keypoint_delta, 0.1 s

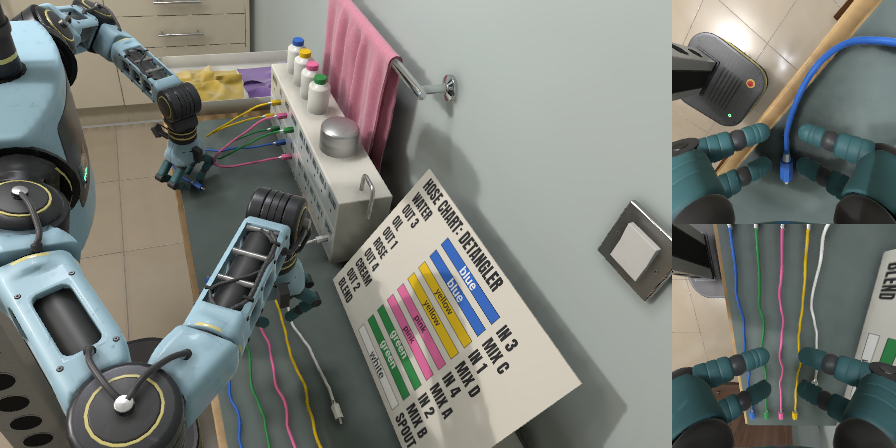R -28 683 481, 0 100 0, 94 0 34, 24, tips 19 -20 109, 19 20 109, -19 20 109, -19 -20 109. L -264 800 919, -2 100 1, 54 0 84, 23, tips 19 20 109, 19 -20 109, -19 -20 109, -19 20 109. Base. Camera 1590, 7 69 72, 99 -10 0

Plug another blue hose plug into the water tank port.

Rt500500500i500501499m500500500r500499499 L500503500502501503497501496t500500500i500499500m500500500r500500500 B500500500
